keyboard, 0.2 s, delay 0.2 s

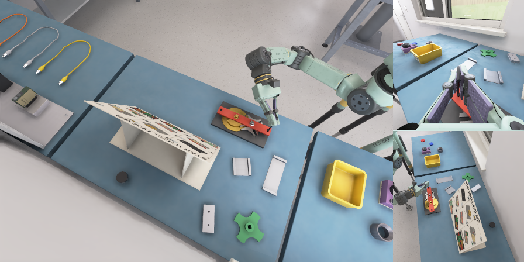R 304 657 332, 26 35 -90, -96 1 -27, 4. Base. Camera 776, 2 92 40, 100 -2 0

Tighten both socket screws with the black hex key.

> a1 q5 x4
